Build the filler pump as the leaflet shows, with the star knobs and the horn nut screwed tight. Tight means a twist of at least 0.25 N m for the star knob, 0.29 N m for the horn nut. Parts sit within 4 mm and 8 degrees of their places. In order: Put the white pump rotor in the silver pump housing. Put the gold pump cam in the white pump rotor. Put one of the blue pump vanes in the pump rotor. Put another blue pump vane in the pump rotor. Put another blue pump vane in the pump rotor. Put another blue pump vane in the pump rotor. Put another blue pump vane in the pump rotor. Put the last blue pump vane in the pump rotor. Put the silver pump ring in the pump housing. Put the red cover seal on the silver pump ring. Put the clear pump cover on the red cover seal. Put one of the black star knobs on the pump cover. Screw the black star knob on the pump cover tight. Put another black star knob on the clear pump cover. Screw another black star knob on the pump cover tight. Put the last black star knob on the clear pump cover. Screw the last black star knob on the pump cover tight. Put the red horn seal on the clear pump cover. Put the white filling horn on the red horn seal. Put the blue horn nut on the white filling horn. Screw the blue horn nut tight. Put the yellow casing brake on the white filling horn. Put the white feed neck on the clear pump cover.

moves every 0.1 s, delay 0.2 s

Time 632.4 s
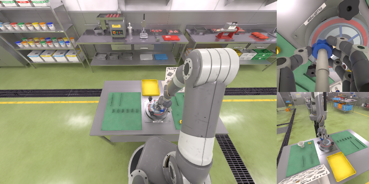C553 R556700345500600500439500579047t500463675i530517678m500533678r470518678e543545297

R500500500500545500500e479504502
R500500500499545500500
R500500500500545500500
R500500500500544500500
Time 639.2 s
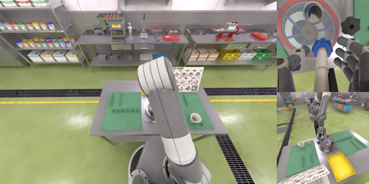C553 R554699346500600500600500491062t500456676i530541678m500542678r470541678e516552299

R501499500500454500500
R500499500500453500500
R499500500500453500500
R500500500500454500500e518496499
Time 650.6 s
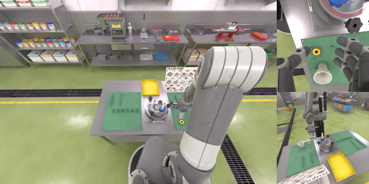C553 R589693331500600501517499599059t500457676i530541678m500541678r470541678e555541291

R525523486501497500500e527513511
R521527490501497500500
R515529494
R511528496501498499500
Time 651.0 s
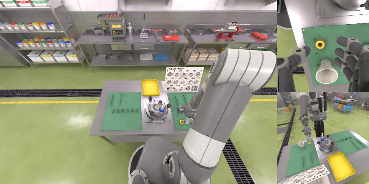C553 R601703324500600502512498599059t500457676i530541678m500541678r470541678e567547296

R508523497
R505517498501499500500
R502508499
R501502500
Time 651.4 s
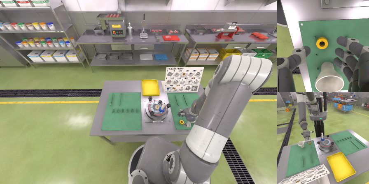C553 R605715322500600503509497600059t500457676i530541678m500541678r470541678e577553300

R500499500500500500500
hold
R500500500
R500501500t500504500i500496500m500496500r500496500
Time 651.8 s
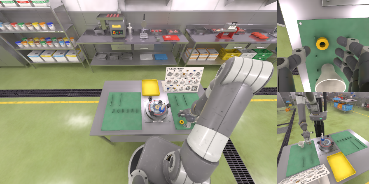C553 R606716322500600503509497600059t500457676i530541678m500541678r470541678e578554300

R500504500t500505500i500497500m500497500r500498500
R500507500t500503500i500497500m500497500r500497500
R500511500t500506499i500497500m500496500r500497500
R500514499t500513497i500493499m500493499r500493499
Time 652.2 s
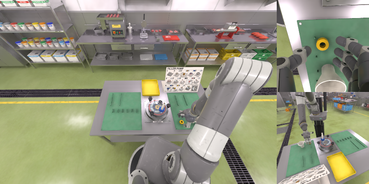C553 R606717322500600503509497600053t500461676i530538678m500538678r470538678e579555300

R499514499t500499500i500499500m500499500r500499500
R499514500t500496501m500502500
R500512500
R500508500i500502500
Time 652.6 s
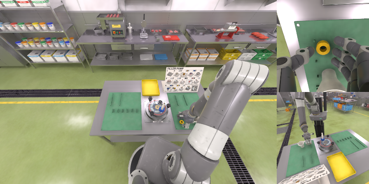C553 R605724322500600503509497600047t500464675i530535678m500535678r470535678e584560303

R500504500
hold
hold
R500503501t500498501
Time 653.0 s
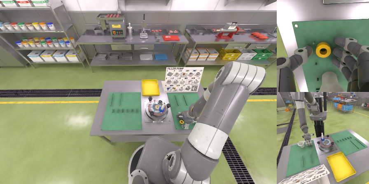C553 R605726322500600503509497600050t500463675i530537678m500536678r470536678e585561304

R500504501
R500505501
R500506502t500497501
hold
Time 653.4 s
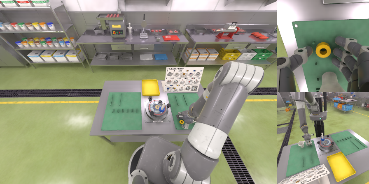C553 R606726322500600502509498600050t500462675i530537678m500536678r470536678e584561305

hold
hold
R499504500t500502501i500496500m500496500r500496500
R499503500t500511500i500488500m500488500r500489500
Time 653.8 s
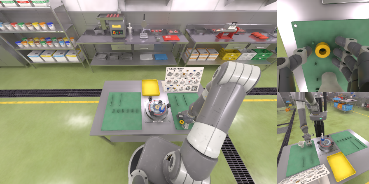C553 R606726323500600502509498600052t500461675i530537678m500536678r470536678e583562305

hold
Rt500511500i500495500m500495500r500496500
Rt500505500i500497500m500497500r500497500
Rt500500501i500499500m500499500r500501500
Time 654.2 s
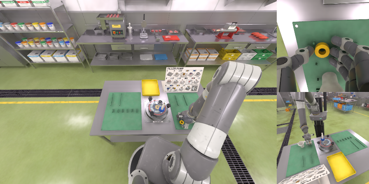C553 R605725322500600502509498600035t500467676i530526678m500526678r470526678e583561305

Rt500502499i500498500m500497499r500499500
Rt500506498i500498499m500496499r500498499
Rt500508498i500497499m500496499r500496499
R500503502
Rm500496499
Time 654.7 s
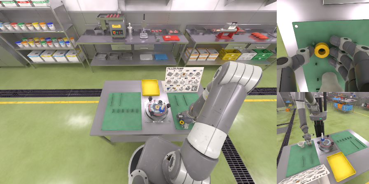C553 R605726322500600502509498600033t500468675i530524677m500526678r470524677e584561305

Rm500495499
Ri500499500
hold
R500500502
R500497501
R500493500i500499500m500494498r500499500
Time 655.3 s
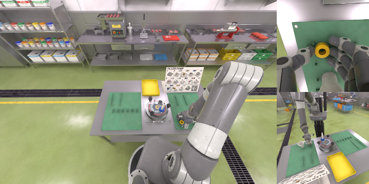C553 R605726322500600502509498600033t500470675i530522677m500526678r470523677e584561304

R500489499m500493498
R499488500t500505499m500492498
R499489500r500499500
R500491500
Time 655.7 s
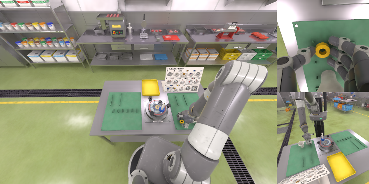C553 R605722322500600503509497600032t500471675i530521677m500527678r470522677e582558302

R500494500
hold
hold
R500500500
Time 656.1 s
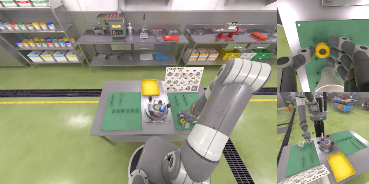C553 R605719322500600503509497600032t500471675i530521677m500526678r470521677e580556301

hold
R500498500
R498493500
R497486501
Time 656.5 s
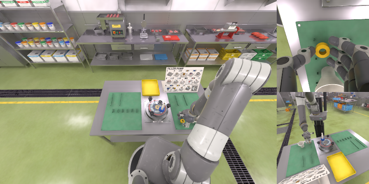C553 R605718322500600503509497600032t500471675i530521677m500526678r470521677e580555301

R496478501
R495472501
R494468501
R492465503
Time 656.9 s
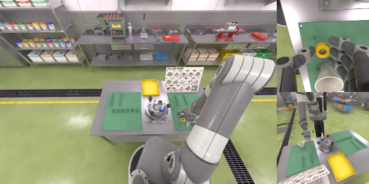C553 R603711323500600504509496600032t500471675i530521677m500526678r470521677e575551298

R489466505500499500500
R485468506
R482469508499498500500
R479470510500498500500e474486482
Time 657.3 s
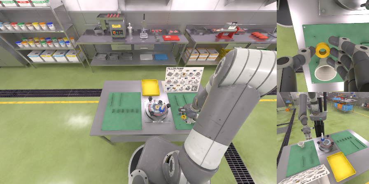C553 R598694325500600504508496600032t500471675i530521677m500526678r470521677e561540288

R478471511500498500500
R477472511500497500500
R477472511
R477472510500498500500
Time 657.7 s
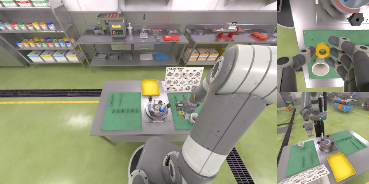C553 R589681329500600505504495600032t500471675i530521677m500526678r470521677e552534279

R476472511500498501500
R475474511500498501500
R474479512500498500500
R471484513
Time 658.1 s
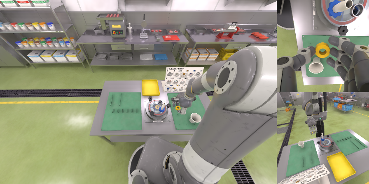C553 R578669334500600505501495600032t500471675i530521677m500526678r470521677e547530268

R468489514
R466493514
R469496513
R473497512
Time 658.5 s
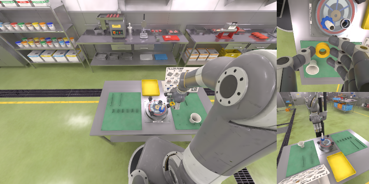C553 R564664340500600505500495600032t500471675i530521677m500526678r470521677e544529266

R481501509
R489504505
R495503502
hold
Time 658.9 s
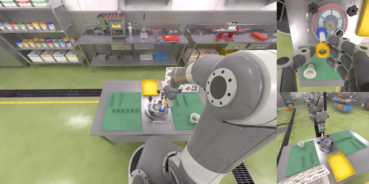C553 R556664344500600505500495600032t500471675i530521677m500526678r470521677e542530268

R500500500
hold
hold
R500501500
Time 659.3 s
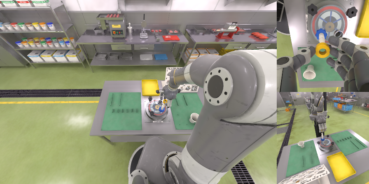C553 R555664344500600505500495600032t500471675i530521677m500526678r470521677e541530268

R500503500i500499500m500491497
R500506500
R500507501
R500508501
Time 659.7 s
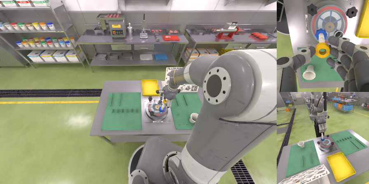C553 R555665344500600505500495600032t500470675i530520677m500526678r470521677e541530269

R501508500
R501506500
R500503500501500500500
hold
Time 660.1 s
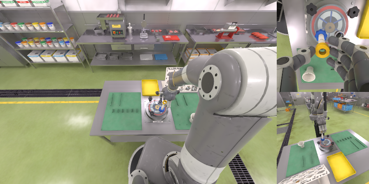C553 R555669345500600505500495600032t500470675i530520677m500526678r470521677e541531272

hold
R500500500
hold
hold
R500501500
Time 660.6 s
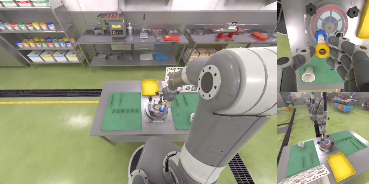C553 R555669345500600506500494600032t500470675i530520677m500526678r470521677e541531272

R501503500
R501504500
R500505499
R500505499
R500505499
